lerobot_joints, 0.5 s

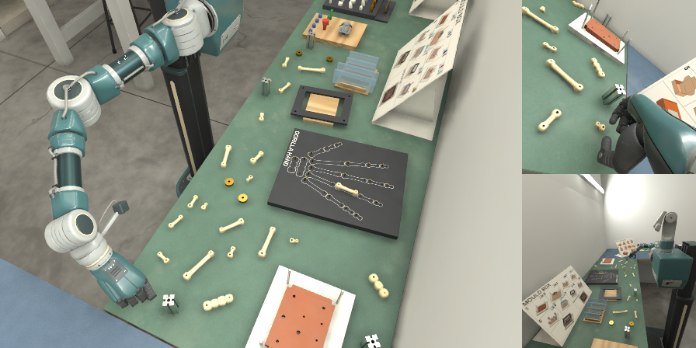R joints 96 111 -106 60 121 -53 -50, 247 -760 29, -1 0 -100, 98 -21 -1, 12, tips 17 28 107, 17 66 108, 6 43 74, -10 40 66, -21 39 60. Torso joints 657. Base. Camera 632 -919 877, -25 54 -80, 91 40 -1
{"j1.pos": 96.1, "j2.pos": 110.5, "j3.pos": -105.7, "j4.pos": 59.6, "j5.pos": 120.7, "j6.pos": -53.4, "j7.pos": -50.5, "grip.pos": 12, "thumb_x.pos": 17.4, "thumb_y.pos": 28.0, "thumb_z.pos": 106.7, "index_x.pos": 17.3, "index_y.pos": 66.0, "index_z.pos": 107.7, "middle_x.pos": 5.8, "middle_y.pos": 43.4, "middle_z.pos": 74.0, "ring_x.pos": -9.6, "ring_y.pos": 40.5, "ring_z.pos": 66.1, "little_x.pos": -21.1, "little_y.pos": 38.7, "little_z.pos": 59.7, "t1.pos": 657.4, "forward.pos": 0.0, "left.pos": 0.0, "turn_left.pos": 0.0}

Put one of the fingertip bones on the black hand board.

{"j1.pos": 96.8, "j2.pos": 108.8, "j3.pos": -109.1, "j4.pos": 59.3, "j5.pos": 121.9, "j6.pos": -50.7, "j7.pos": -49.7, "grip.pos": 12, "thumb_x.pos": 16.7, "thumb_y.pos": 27.3, "thumb_z.pos": 107.4, "index_x.pos": 17.1, "index_y.pos": 66.0, "index_z.pos": 107.6, "middle_x.pos": 5.8, "middle_y.pos": 43.4, "middle_z.pos": 74.1, "ring_x.pos": -9.7, "ring_y.pos": 40.6, "ring_z.pos": 65.5, "little_x.pos": -21.7, "little_y.pos": 39.4, "little_z.pos": 58.9, "t1.pos": 657.4, "forward.pos": 0.0, "left.pos": 0.0, "turn_left.pos": 0.0}
